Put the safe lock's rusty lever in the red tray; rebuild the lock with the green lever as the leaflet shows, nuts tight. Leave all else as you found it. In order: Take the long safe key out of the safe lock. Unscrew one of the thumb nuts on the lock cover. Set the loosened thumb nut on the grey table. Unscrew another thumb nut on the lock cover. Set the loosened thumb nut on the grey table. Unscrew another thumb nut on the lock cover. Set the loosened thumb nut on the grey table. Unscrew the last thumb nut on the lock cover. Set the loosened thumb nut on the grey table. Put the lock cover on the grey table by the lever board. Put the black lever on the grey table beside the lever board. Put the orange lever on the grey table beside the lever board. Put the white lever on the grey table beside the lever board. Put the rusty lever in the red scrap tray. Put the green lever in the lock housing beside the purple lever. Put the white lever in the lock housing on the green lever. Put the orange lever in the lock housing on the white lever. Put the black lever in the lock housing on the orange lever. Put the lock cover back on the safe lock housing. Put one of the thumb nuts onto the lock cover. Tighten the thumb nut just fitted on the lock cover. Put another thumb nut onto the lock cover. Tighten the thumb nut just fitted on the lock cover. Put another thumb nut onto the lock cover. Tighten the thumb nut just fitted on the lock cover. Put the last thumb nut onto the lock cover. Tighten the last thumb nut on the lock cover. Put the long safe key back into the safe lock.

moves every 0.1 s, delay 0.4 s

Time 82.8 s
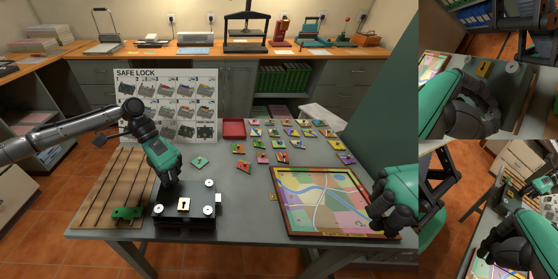C541 R573577281500600500400500508000t514564615i522543622m505540620r490543556l478541551e622567214 L467608328500600500424500565011t515468625i524442626m506443627r490460566l478461560e397552284 E506534

Rt502502499i498496498m500500501 Lr500500497
Rr500500499l501500500 L500501500500498500500r500500497l501499498
Ri498495498m500498499l501500499 L500501500500494500500m500508497r500500497l501500498
L499500499500489500500i498506498r500500497l500500498
L499500499500484500500r500500497l500500498
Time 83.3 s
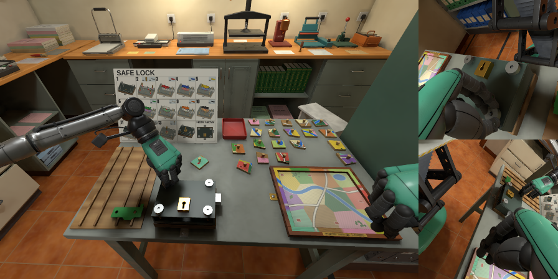C541 R573577281500600500400500508000t515562616i522544623m505542620r490543557l478541552e622567214 L467608328500600500424500565008t515467625i524444625m506444626r490460563l479461557e397552284 E506534

Rm500500501 L499500500500482500500l500500498
Rl500501500 L499501500500481499500t502485496r500499498l500499498
L500501500500481499500l500499498
Rt502499501i499497498 L500501499500481500500r500499499
Rt503500500i498496497 L500501499500481500500r499499499l500499499
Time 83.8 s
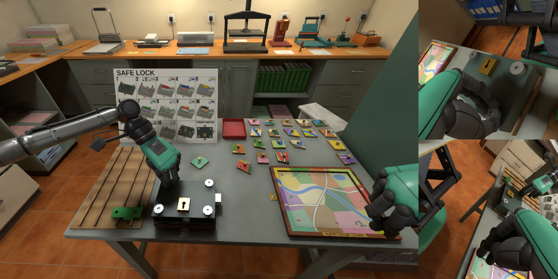C541 R573577281500600500400500508000t515566614i522543622m505540619r490543556l478541551e622567214 L467608328500600500413500550008t514467624i524444625m506444626r490460559l479460554e393552280 E506534

L500501500500482500500i498507498l500499499e489493489
Ri499496498 L500501500500482500500m499509496r499499499
Ri499496499 L500501499500481500500t502485495r500499499
Rt502499501 L500501499500481500500r500499499
Ri498497499 L500500499500481500500
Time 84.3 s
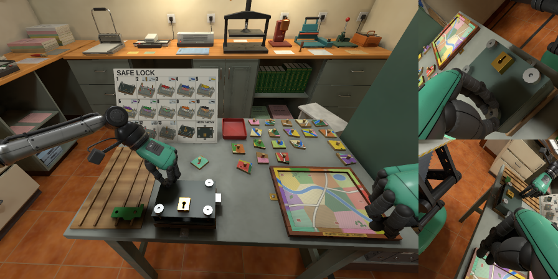C541 R573577281500600500400500508000t515566614i522542622m505540619r490543556l478542551e622567214 L467608328500600500402500518008t514467625i524443625m506444626r490458557l478459552e388550274 E506534

Rt502499501i498497498 L500500499500481500500
Rt502497502i499498499m500502501l500499500 L501500499500482500500
L501500499500482500500
Rt503500500i499497498m500501500 L500500499500481500500
Rt503500500i499496498m500500501 L500500499500484500500
